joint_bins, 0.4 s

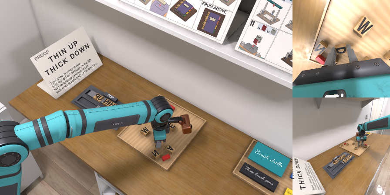R joints 33 13 94 0 74 20, 662 -386 30, 0 0 -100, 80 60 0, 33. Base. Camera 13 -717 1137, 57 34 -75, 52 -85 1

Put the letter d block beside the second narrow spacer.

128 127 124 128 133 128 66 128 128 128
